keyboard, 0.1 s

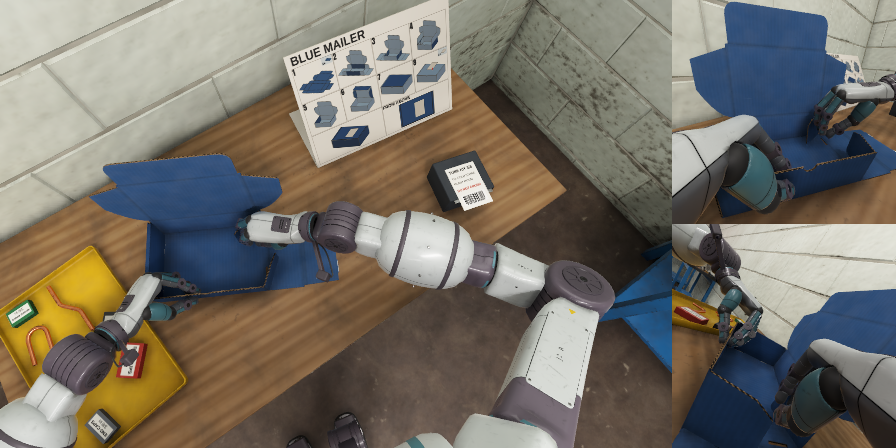R -195 919 283, -44 89 9, -87 -45 17, 4, tips 22 46 153, 30 70 154, 6 71 155. L -335 921 153, 56 82 15, 11 11 -99, 0, tips 23 -47 153, 32 -64 155, 7 -64 154. Base. Camera 978, 0 94 33, 100 0 0

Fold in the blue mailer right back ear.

R> d6 s1 q1
